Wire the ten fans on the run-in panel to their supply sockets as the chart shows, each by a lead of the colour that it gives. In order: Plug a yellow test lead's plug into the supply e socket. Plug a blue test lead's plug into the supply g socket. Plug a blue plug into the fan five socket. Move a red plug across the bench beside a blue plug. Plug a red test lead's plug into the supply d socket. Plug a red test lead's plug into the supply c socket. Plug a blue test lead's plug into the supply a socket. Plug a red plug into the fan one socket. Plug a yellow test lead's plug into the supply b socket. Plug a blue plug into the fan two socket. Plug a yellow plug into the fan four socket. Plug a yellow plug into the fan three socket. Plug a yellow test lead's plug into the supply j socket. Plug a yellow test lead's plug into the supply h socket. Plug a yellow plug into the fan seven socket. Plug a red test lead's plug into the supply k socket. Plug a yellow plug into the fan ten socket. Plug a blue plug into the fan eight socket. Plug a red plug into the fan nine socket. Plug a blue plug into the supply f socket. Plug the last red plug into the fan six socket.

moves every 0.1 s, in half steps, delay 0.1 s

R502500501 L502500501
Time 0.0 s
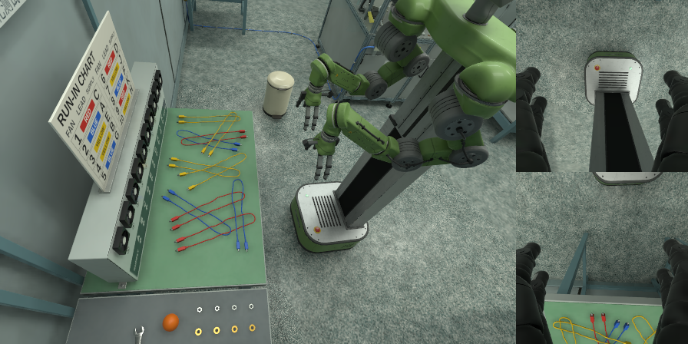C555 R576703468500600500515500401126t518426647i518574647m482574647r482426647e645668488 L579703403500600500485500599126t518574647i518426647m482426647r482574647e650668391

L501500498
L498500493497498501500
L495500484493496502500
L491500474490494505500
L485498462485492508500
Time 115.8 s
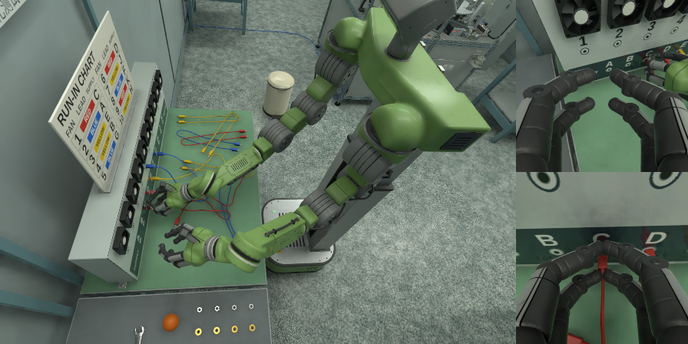C555 R428720355419558494493500600000t518495645i518505646m482508646r482492646e536677411 L457683308421556523528500596015t518516646i518484647m482484647r482516646e565674337

Rm500509500r500491500
Ri500506501m500506501r500494501
Rm500502500r500499501
R505496504m500499500
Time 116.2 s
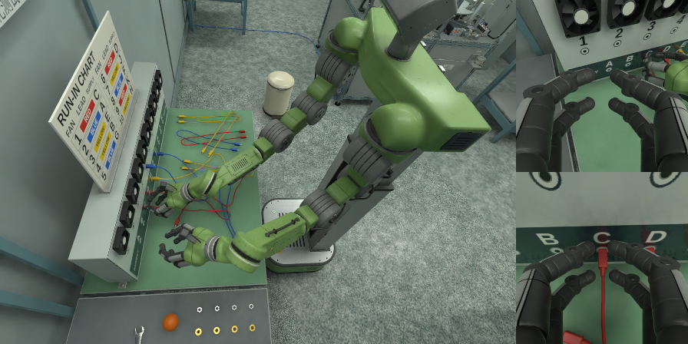C555 R428720355419558494493500600014t518485647i518515646m482516646r482484646e536677411 L457683308421556523528500596015t518516646i518484647m482484647r482516646e565674337

R527484507
R550466514
R563440533501500504500
R562418549500500506500
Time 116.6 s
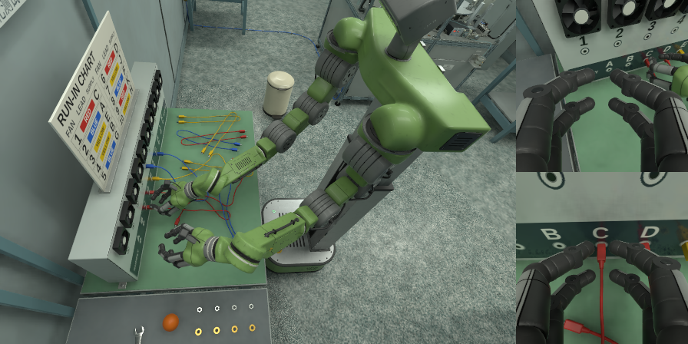C555 R434715357418558494493500600015t518485647i518515647m482516646r482484647e544682415 L457683308421556523528499596015t518516646i518484647m482484647r482516646e565674337

R553422551
R539438542501502504500
R522466524
R508488509
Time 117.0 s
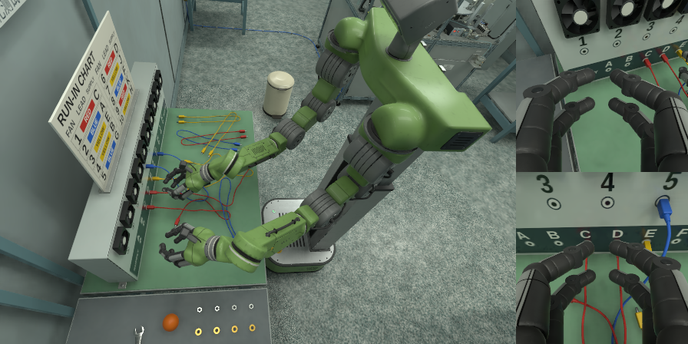C555 R444701366416554494493500600015t518485647i518515647m482515646r482484647e551685422 L457683309421556523528500596015t518516646i518484647m482484647r482516646e565674337

hold
hold
B500501500
B500507500
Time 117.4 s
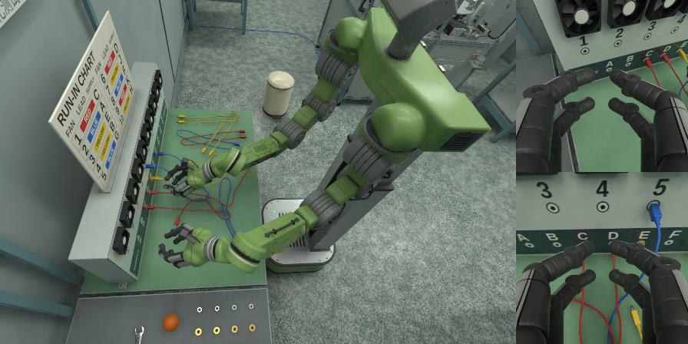C555 R444700366416554494493500600015t518485647i518515647m482515646r482484647e551685422 L457683308421556523528499596015t518516646i518484647m482484647r482516646e565674337

B500518500
B500531500
B500541500
B501548501
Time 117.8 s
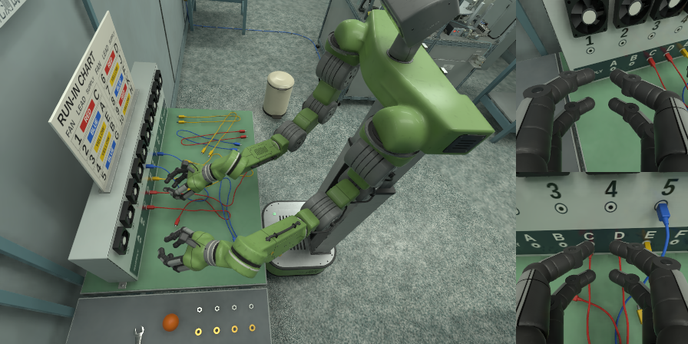C555 R445700359416554494493500600015t518485647i518515647m482515646r482484647e552685410 L457682301421556523528500596015t518516646i518484647m482484647r482516646e566674325

B501552501
R502498501 B500552501
B500546500
B500538500
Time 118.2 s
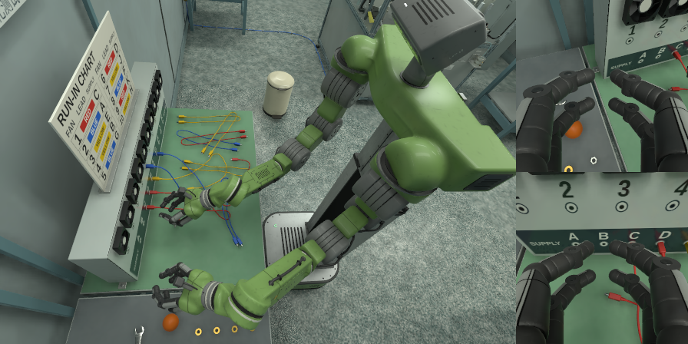C555 R446700334416554494493499600015t518485647i518515647m482515646r482484647e553685389 L459683276421556523528499596015t518516646i518484647m482484647r482516646e567674304

B500527500
B500514500
hold
hold
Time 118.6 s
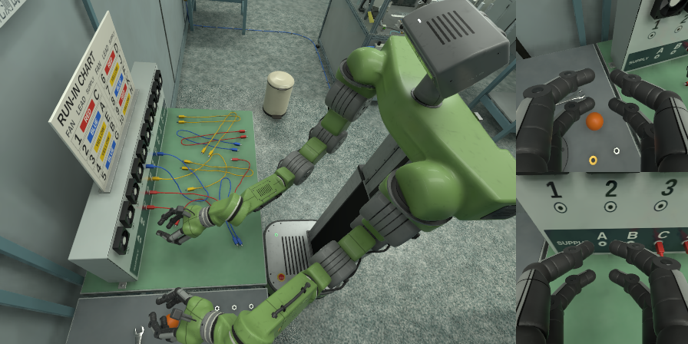C555 R447700325416554495493499600015t518485647i518515647m482515646r482484647e553685382 L459683267421556523528499596015t518516646i518484647m482484647r482516646e568674297

hold
hold
hold
hold
